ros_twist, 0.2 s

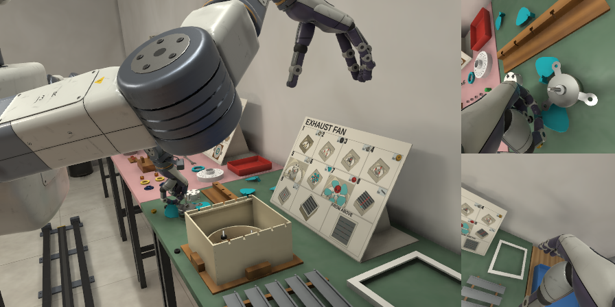R 622 -123 1260, 0 0 -100, 100 0 0, 96, tips 15 -12 123, 21 106 124, 4 106 125, -13 107 122, -28 104 102. L 326 437 830, -39 -3 -92, -76 -56 33, 0, tips 17 -35 106, 19 -55 108, 7 -45 63, -10 -42 56, -22 -42 51. Base. Camera 353 -763 1346, 14 95 -29, 98 -17 -8

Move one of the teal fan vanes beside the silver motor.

right_twist: {linear: {x: 0.000, y: 0.000, z: 0.000}, angular: {x: 0.00, y: 0.00, z: 0.00}}
right_gripper: {position: 0.096}
right_thumb: {thumb_x: 0.000, thumb_y: 0.000, thumb_z: 0.000}
right_index: {index_x: 0.000, index_y: 0.000, index_z: 0.000}
right_middle: {middle_x: 0.000, middle_y: 0.000, middle_z: 0.000}
right_ring: {ring_x: 0.000, ring_y: 0.000, ring_z: 0.000}
right_little: {little_x: 0.000, little_y: 0.000, little_z: 0.000}
left_twist: {linear: {x: 0.002, y: -0.015, z: -0.015}, angular: {x: 0.00, y: -0.01, z: -0.02}}
left_gripper: {position: 0.000}
left_thumb: {thumb_x: 0.000, thumb_y: 0.000, thumb_z: 0.000}
left_index: {index_x: 0.000, index_y: 0.000, index_z: 0.000}
left_middle: {middle_x: 0.000, middle_y: 0.000, middle_z: 0.000}
left_ring: {ring_x: 0.000, ring_y: 0.000, ring_z: 0.000}
left_little: {little_x: 0.000, little_y: 0.000, little_z: 0.000}
cmd_vel: {linear: {x: 0.000, y: 0.000}, angular: {z: 0.00}}
